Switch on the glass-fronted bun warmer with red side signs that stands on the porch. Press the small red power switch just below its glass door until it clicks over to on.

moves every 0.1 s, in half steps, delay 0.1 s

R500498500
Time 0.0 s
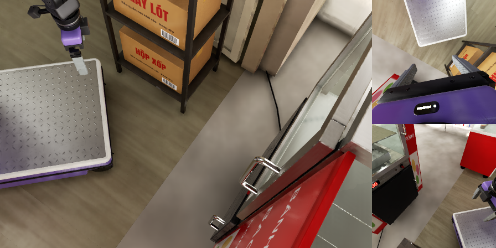C567 R430726398500600500481500598110e363669449

R514500490501502496500
R536506474501506491500
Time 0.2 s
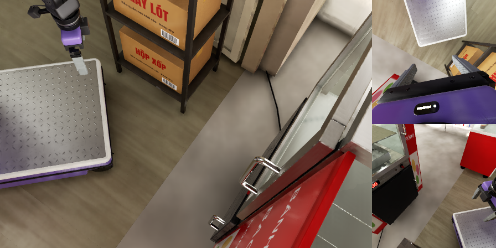C567 R431726397501600500482500598110e364670448

R558510456503512485500
R575512443502516480500
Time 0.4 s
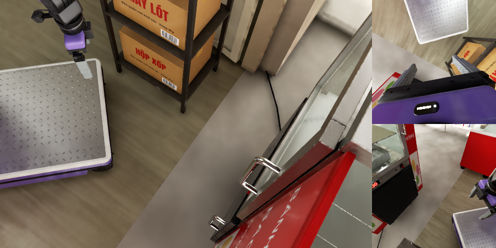C567 R435727394505600501484500599110e366671447

R585512435502516477500
R588514435502516477500
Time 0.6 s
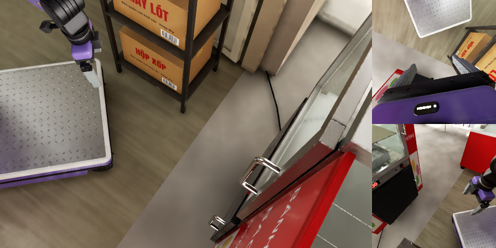C567 R444729387513599501490500600110e372675444

R588514435500518476500
R586512434500518476500e555522470
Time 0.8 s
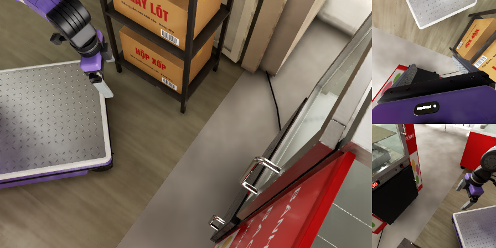C567 R454731380521598501497500600110e379679440

R586512434499516477500e554520469
R587512432497518476500
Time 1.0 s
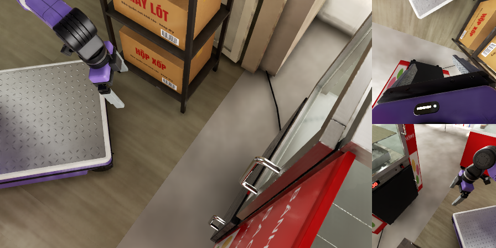C567 R466733371532595499505499600110e388683434

R586512434496518475500
R586512434496518475500
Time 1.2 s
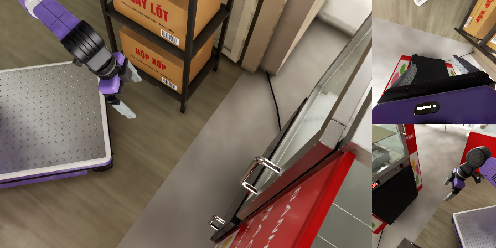C567 R475734364540592496511500599110e393684430

R586512434495516477500
R585510432495516477500
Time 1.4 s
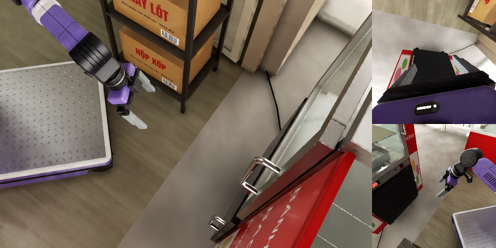C567 R485736356547588492518500598110e397685426

R585510432495518477500
R585510432493518475500
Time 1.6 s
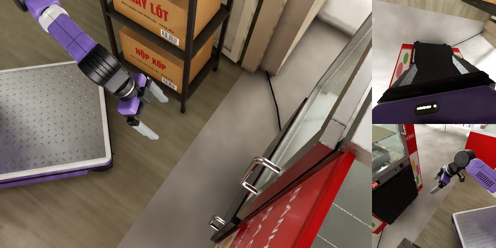C567 R492737351552585488522500597110e400686424

R586510434492518477500
R585512432492518477500
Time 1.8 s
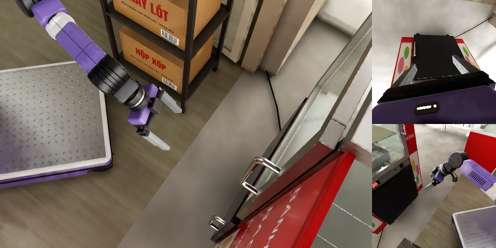C567 R504738341560578481530500595110e406686417

R583510431490518476500
R582510433489516477500
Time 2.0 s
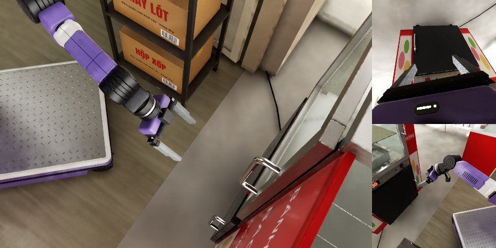C567 R511740335563574477535499594110e408686415

R583510434489516477500
R583510434489518477500
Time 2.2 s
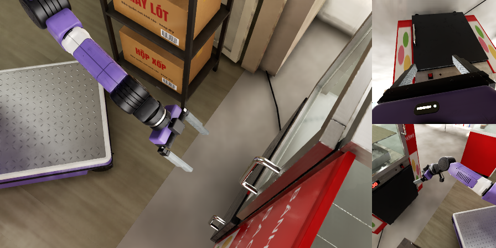C567 R522741326569565468542500591110e416686408

R578508438489516480500
R570508442490516483500
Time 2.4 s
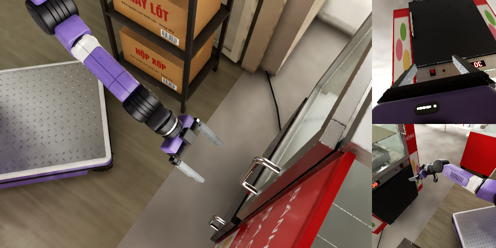C567 R531742319571559462548499588110e422684402

R558506453490514486500
R544504465491510489500
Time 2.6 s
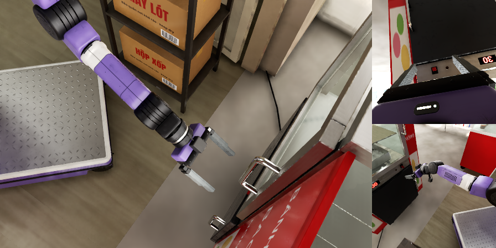C567 R538743313572554456553499585110e428682398

R527502480493506493500
R510500493
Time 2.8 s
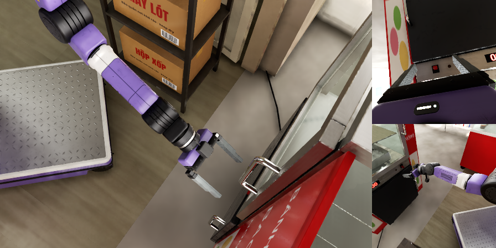C567 R541744310573550453555500584110e431681396

hold
hold
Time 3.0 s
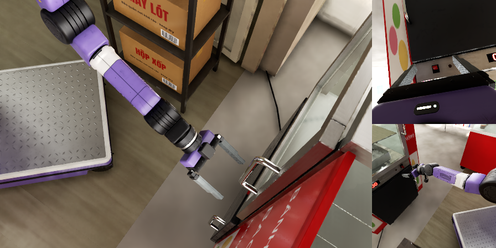C567 R541744310572550453555500584110e432681395

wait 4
R500496500
hold
hold
R500498500500500500460
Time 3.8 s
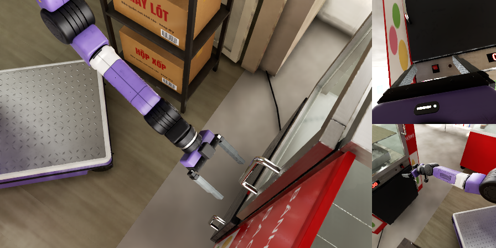C567 R541744310572550453555500584110e432681395

R507502493500500500460
R518506486500500500460
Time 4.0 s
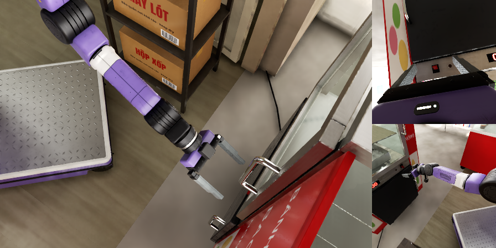C567 R542744309572550453555500584087e432680395

R524508480500500500460
R525508479500500500460
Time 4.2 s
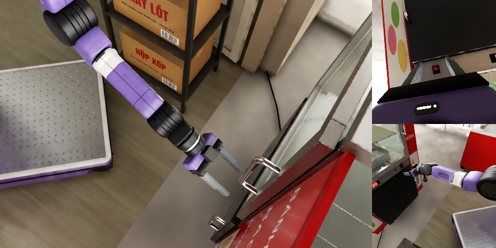C567 R545745307573550452555500584053e436679391

R522510479500500500460
R521508481500500500468
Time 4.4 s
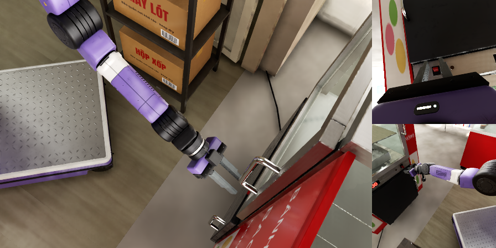C567 R547746305573550452555500584021e438677389

R522506483
R518504486
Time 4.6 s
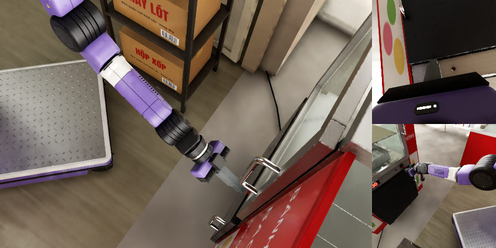C567 R550748303573550452555500584000e442673384

R513498489
R510494493
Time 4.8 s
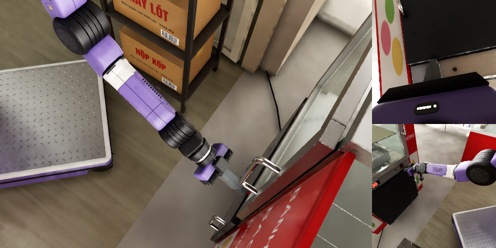C567 R551748302573550452555500584000e444672381

R505488496
R500486500
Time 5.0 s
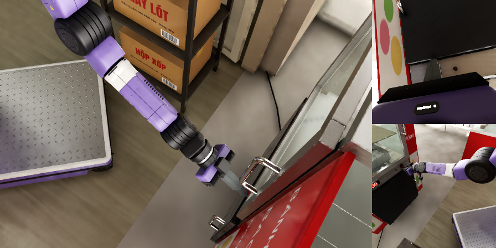C567 R552747301573550452555500584000e445671381

R499484502
R500482500
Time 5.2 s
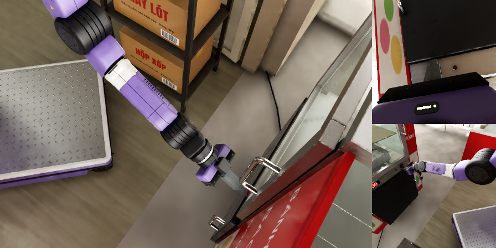C567 R552746301572550453555500584000e445672382

R500482500
R500484500
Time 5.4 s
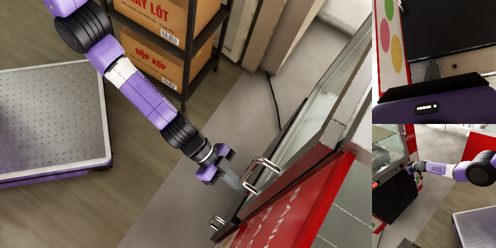C567 R552744301572550453555500584000e444673383

R502490501
hold
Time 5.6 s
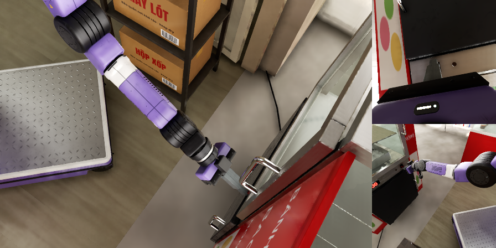C567 R552744302572550453555500584000e444673384

hold
hold
R483492510500500500540
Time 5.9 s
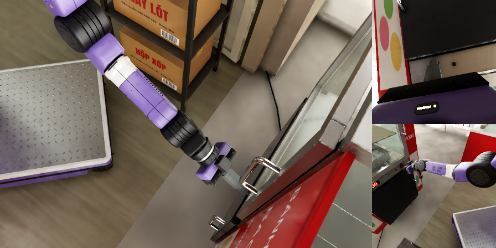C567 R552744301573550453555500584000e444673384

R468488521500500500540
R451480534500500500540
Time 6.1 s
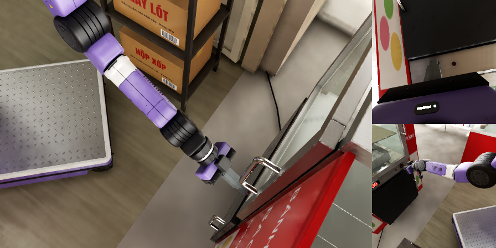C567 R551743302572550453555500584000e442674386

R439470540500500500540
R432464545500500500540
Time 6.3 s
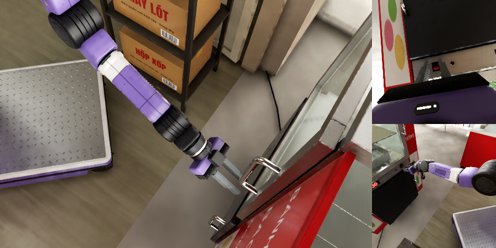C567 R544741307572550453555500584049e432681395

R432462545500500500540
R443468538498500499533
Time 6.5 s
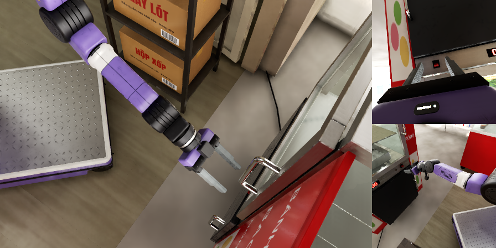C567 R538738310572551453555500584077e428682399

R459476527
R480486515
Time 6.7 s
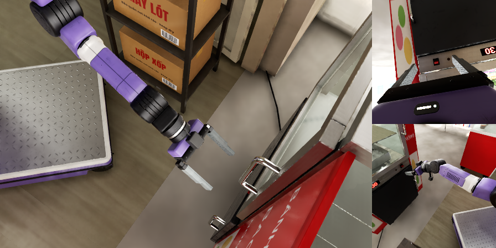C567 R530734315572550452555501584110e419685406

R494494505
hold
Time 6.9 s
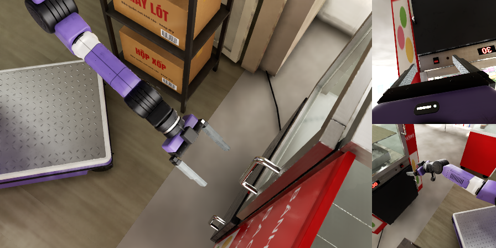C567 R529733316572550452555501584110e418685407

hold
hold
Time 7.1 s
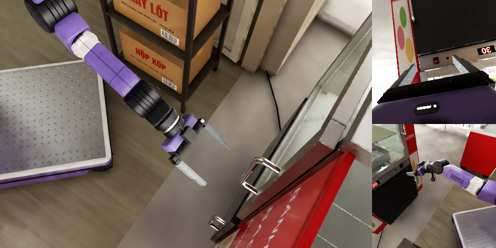C567 R529733317572550452555501584110e418685407

hold
hold
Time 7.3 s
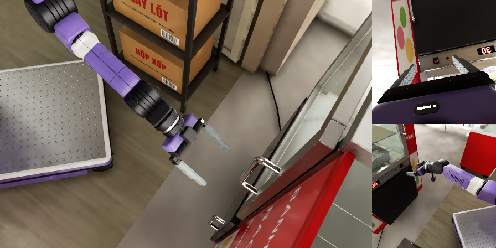C567 R529733317572550452555501584110e418685407

hold
hold
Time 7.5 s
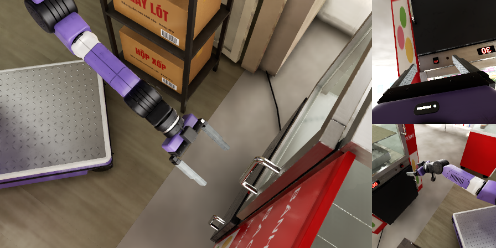C567 R529733317572550452555501584110e418685407

hold
hold
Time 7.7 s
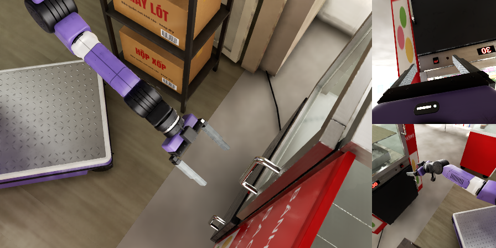C567 R529733317572550452555501584110e418685407

done
